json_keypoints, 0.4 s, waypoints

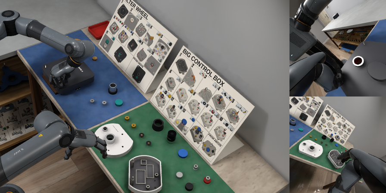R 465 -318 1074, 0 0 -100, 100 0 0, 96, tips 17 -13 122, 29 106 123, 6 107 125, -18 107 121. L 482 183 927, 0 0 -100, 100 -8 0, 11, tips 17 -32 123, 25 -61 124, 6 -59 124, -14 -43 56. Base. Camera 291 -1117 2180, 30 64 -71, 93 -35 8
{"right": {"points": [464.9, -317.6, 1193.6, 406.9, -317.6, 1073.6, 522.9, -317.6, 1073.6], "thumb": [16.8, -12.6, 122.0], "index": [29.1, 106.0, 123.5], "middle": [5.6, 106.9, 124.6], "ring": [-18.0, 106.8, 121.1]}, "left": {"points": [482.5, 183.2, 1047.1, 497.7, 181.7, 927.1, 466.8, 184.3, 927.2], "thumb": [16.6, -32.3, 122.8], "index": [24.8, -60.9, 124.4], "middle": [5.6, -58.7, 124.4], "ring": [-13.6, -43.1, 55.8]}, "base": [0.0, 0.0, 0.000]}

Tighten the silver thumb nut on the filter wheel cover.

{"right": {"points": [464.9, -317.7, 1193.5, 406.9, -317.7, 1073.5, 522.9, -317.6, 1073.5]}, "left": {"points": [481.5, 182.7, 1047.1, 491.6, 181.5, 927.1, 471.9, 185.0, 927.0], "thumb": [17.6, -45.9, 118.4], "index": [23.7, -52.7, 121.4], "middle": [5.6, -51.8, 121.9], "ring": [-13.5, -43.1, 55.8]}, "base": [-0.2, 0.0, 0.000]}
